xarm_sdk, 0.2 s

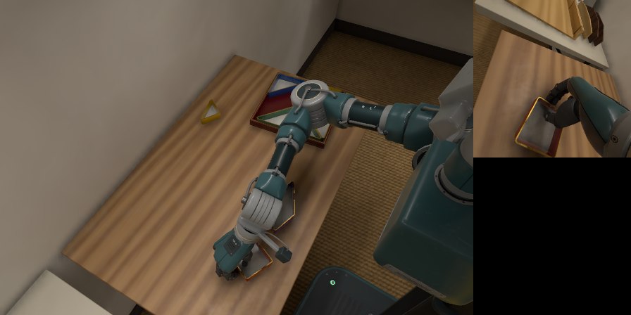R 355 201 19, -6 -13 -99, 37 92 -14, 20, tips 15 29 124, 24 65 126, 6 64 125, -10 40 66, -21 39 60. Camera 167 436 908, 35 -47 -81, -83 -56 -3
arm.set_servo_cartesian([354.8, 200.9, 19.0, -172.0, -0.4, 158.0])
arm.set_gripper_position(180)
arm.move_thumb(15.4, 29.2, 124.4)
arm.move_index(24.0, 64.8, 125.6)
arm.move_middle(6.2, 64.4, 125.1)
arm.move_ring(-10.0, 40.4, 66.2)
arm.move_little(-21.2, 38.8, 59.8)

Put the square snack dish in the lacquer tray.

arm.set_servo_cartesian([355.0, 201.5, 17.8, -172.0, -0.4, 158.0])
arm.set_gripper_position(181)
arm.move_thumb(15.0, 30.0, 124.8)
arm.move_index(24.0, 64.9, 125.5)
arm.move_middle(6.2, 65.0, 125.1)
arm.move_ring(-10.1, 40.5, 66.3)
arm.move_little(-20.9, 38.8, 59.8)
